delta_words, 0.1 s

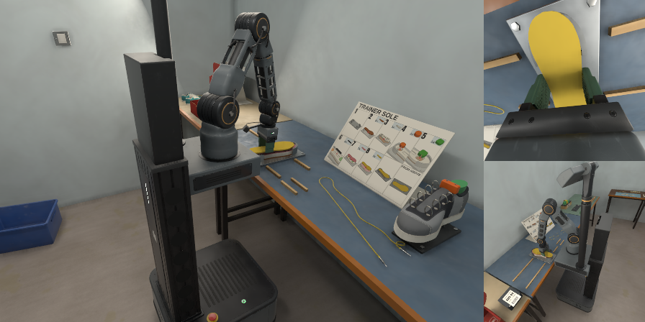R 116 537 1195, -3 100 -2, -41 0 91, 55. Base. Camera 599, 0 45 89, 100 -1 0

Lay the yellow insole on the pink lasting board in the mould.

R right 8 down 4 away 4 tipaway 0 close 10 B500500500
